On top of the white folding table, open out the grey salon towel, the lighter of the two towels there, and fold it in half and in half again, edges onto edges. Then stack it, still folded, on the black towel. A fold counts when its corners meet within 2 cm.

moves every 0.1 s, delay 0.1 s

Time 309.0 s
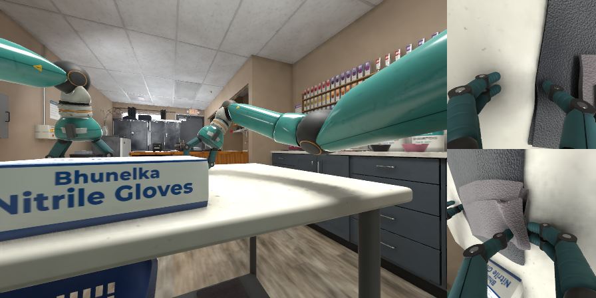C500 R475513370446582481578557527022t500479646i512518647m488519646e552492328 L406514354490595528594500533070t500544646i512458647m488458647e387465267 E480500

R498504500t500500499i500495500m500495500 Lt500499500m500501500
Ri500494500m500495500
Ri500494500m500494500
Ri500493499
Rt500502499i500493499m500494499
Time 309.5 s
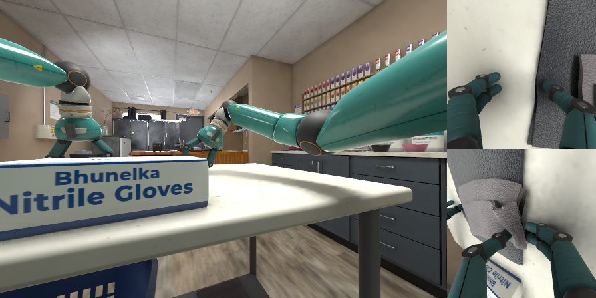C500 R475513370446582481578557527021t500476646i512513648m488514647e552492328 L406514354490595528594500533070t500545645i512458647m488458647e387465267 E480500

Ri500492499m500493499 Lm500499500
Rt500502499i500492499m500493499 Lt500498501
Rt500502499i500492498m500494499
Ri500491498m500493499
Rt500501500i500492499m500494500 Lt500498500
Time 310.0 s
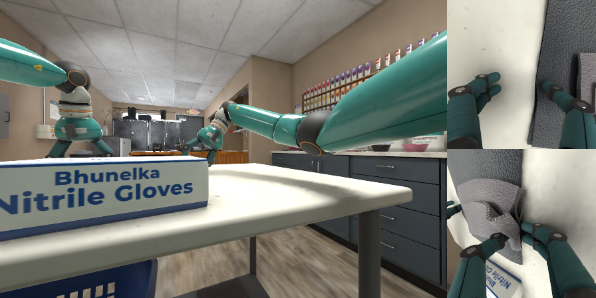C500 R475514370446582481578557527017t500474646i512508648m488508647e552492328 L406514354490595528594500533070t500544646i512458647m488458647e387465267 E480500

Rm500494500
Ri500497499
Rt500507498i500494497m500496497
Rt500511497i500491496m500493496 Lm500499500
R499500501t500514496i500489495m500491495
R500498501
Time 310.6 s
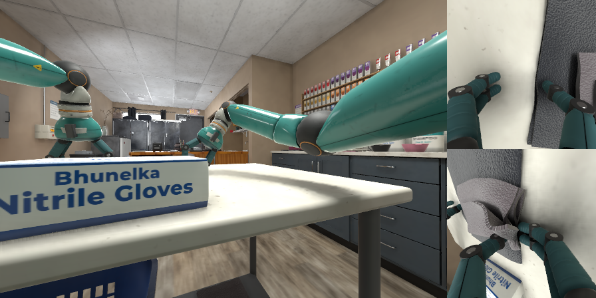C500 R475514370446582481578557527010t500475645i512502647m488503646e552492328 L406514354491595528594500533069t500544646i512458647m488457647e387465267 E480500

R502495501501500499500
R504493502
R505492503
R507491503
R506493502 Lt500499500
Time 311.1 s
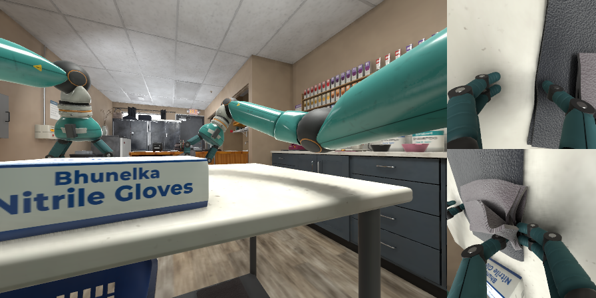C500 R477511370447583481578556527005t500478645i512500646m488500645e552490328 L406514354491595528594500533069t500544646i512458647m488457647e387465267 E480500

Rt500510497 Lt500499499
R500500501
hold
Lt500499500m500498500
R505500502
R512500505 L499504500
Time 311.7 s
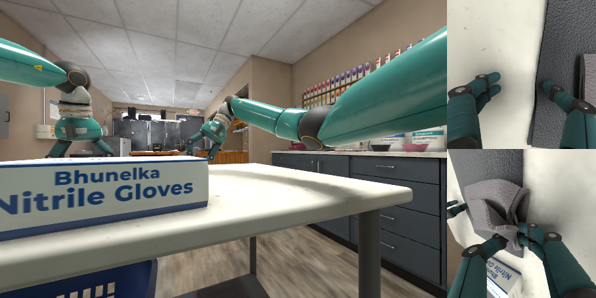C500 R478509371447583481578556527005t500478645i512500646m488500645e553489329 L406514354490595528594500533070t500544645i512458647m488457646e387465267 E480500

R519499507 Lt500499501
R524499508
R528498509500500501500
R529499510
R529500509500502500500
